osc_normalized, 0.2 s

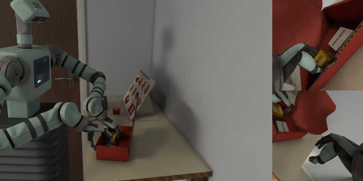R 406 -284 137, 20 -1 -98, 92 35 19, 40, tips 12 13 104, 18 66 105, 3 65 105. L 425 -24 39, 3 19 -98, -99 15 0, 40, tips 12 -12 105, 18 -65 105, 3 -66 105. Base. Camera 529 -1098 610, 1 96 -28, 100 0 3

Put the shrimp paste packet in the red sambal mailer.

[0.000, 0.000, 0.000, 0.000, 0.000, 0.000, 0.01, 0.000, 0.000, 0.000, 0.000, 0.000, 0.000, 0.000, 0.000, 0.000, -0.001, 0.003, -0.001, 0.000, 0.000, 0.000, -0.13, 0.000, 0.032, 0.001, 0.000, -0.028, 0.001, 0.000, -0.030, 0.001, 0.000, 0.000, 0.000]
